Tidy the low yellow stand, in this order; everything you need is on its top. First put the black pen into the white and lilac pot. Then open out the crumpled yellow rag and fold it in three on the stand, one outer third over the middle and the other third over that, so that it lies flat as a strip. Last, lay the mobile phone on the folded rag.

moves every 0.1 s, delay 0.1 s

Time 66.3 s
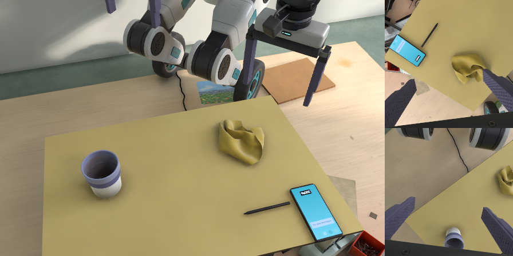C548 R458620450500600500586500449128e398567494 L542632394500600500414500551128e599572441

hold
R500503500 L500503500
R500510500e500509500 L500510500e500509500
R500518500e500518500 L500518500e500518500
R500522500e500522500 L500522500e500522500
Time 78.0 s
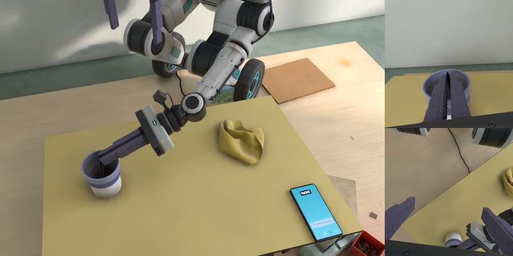C548 R458632450500600500586500449128e399579494 L437679383413528460458500591007e538628464

L500500500
hold
hold
hold
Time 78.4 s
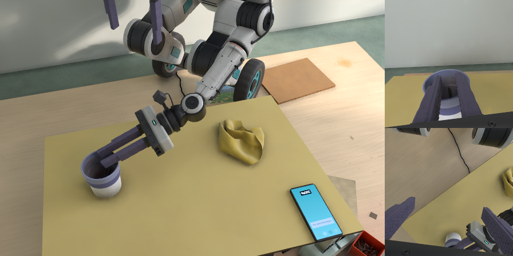C548 R458632450500600500586500449128e399579494 L437679383413528460458500591026e538628464

hold
hold
L504496501
L509490503
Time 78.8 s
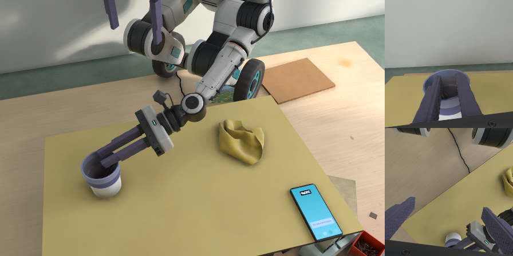C548 R458632450500600500586500449128e399579494 L438679383413528460458499591026e538628464

L516482507500500499500
R500501500500501499500e496495501 L520478510
R499501500501503497500 L520481511501501497500e549491487
R498502499501505496500 L518488512501502495500e547483478
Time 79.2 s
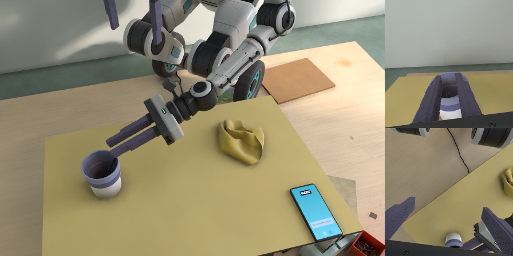C548 R458632450501600500585499448128e398578494 L445671387414530459458500591026e552629464

R498502499501505495500 L517490512502502495500e536485485
R498503500501506494500 L517490514503502495500e523496506
R497506500501510490500 L523493518503503490500e517504522
R496507499502513486500 L531496520504503485497
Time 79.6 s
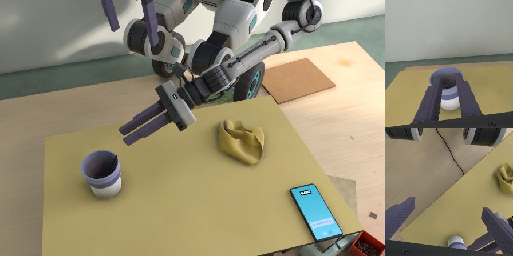C548 R457633450510599501579492440128e395580497 L453667393416539463461502592026e568624460

R495508499503516484500 L537498522505503481500
R494509499503518482500 L541498525505504479500
R494510499503519481500 L543498527505505478500
R494510498504519481494 L543499528506505477500
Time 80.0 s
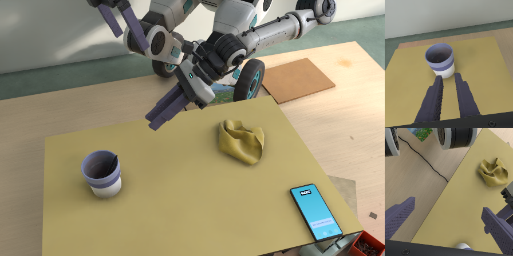C548 R455637450536593499557477421128e388588508 L471665403429564470467507594023e578623466

R495511497504519480500 L543501528506505477500
R496512495503519480488 L542504527506505479500
R499512491503519480500 L540510527506504481500
R502513487504520480493 L539517527506504482500
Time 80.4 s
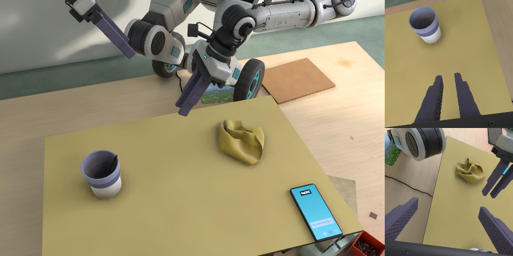C548 R453642448561578489523469408116e384597523 L490666414452585479475510596023e588615462

R504515484504520480500 L539522526505504483500e510493502
R505515482503520480493 L538524526505504484500
R506515482503520480500 L537525526505503485500
R506515482503520480497 L538525525504503485500
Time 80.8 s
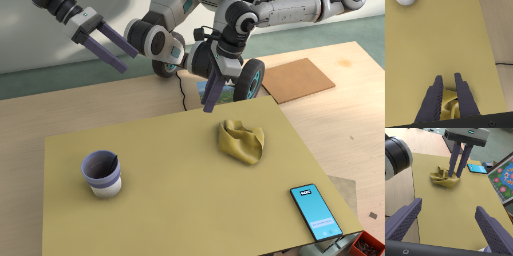C548 R454649440576557470484473405103e387606533 L507675426474596488483508598023e593612463

R505514482504520480500 L537525525504503486500
R505514483504520481500 L536526524504503486500
R504514486503519482500 L533528521503503488500
R503513490502516484500 L527531518502502492500
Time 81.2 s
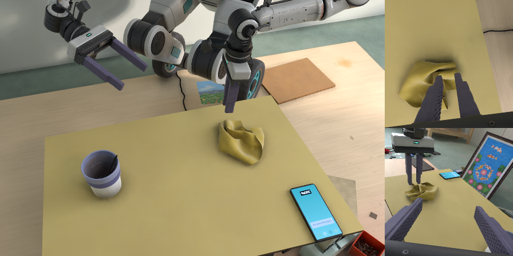C548 R456655433578536449450489414100e396617540 L524687436495600493489506599023e597609465

R501510494502512489500 L519527513501501496500
R501506498501508493500 L511520508
R500503500500504496500 L506512504
hold
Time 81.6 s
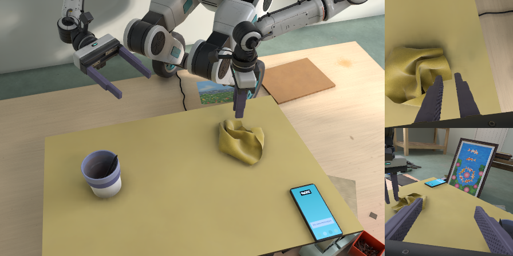C548 R457659431574525437435500424100e404623545 L531698441500600495491505599023e599609468

L500501500
L500500500
hold
L500503500
L500509500
